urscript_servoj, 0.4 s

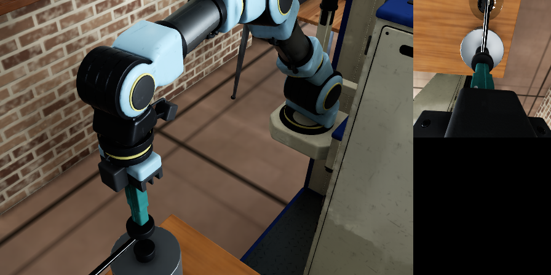R joints 8 33 19 60 -10 88 8, 768 -110 303, 0 0 -100, 0 -100 0, 0. Torso joints 705. Camera 1012 223 820, -58 -47 -67, -63 77 0
servoj([0.1455, 0.5820, 0.3326, 1.0498, -0.1809, 1.5362, 0.1429])
rq_move(255)
set_torso([0.705])

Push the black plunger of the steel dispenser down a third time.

servoj([0.1443, 0.5835, 0.3323, 1.0357, -0.1812, 1.5495, 0.1411])
rq_move(251)
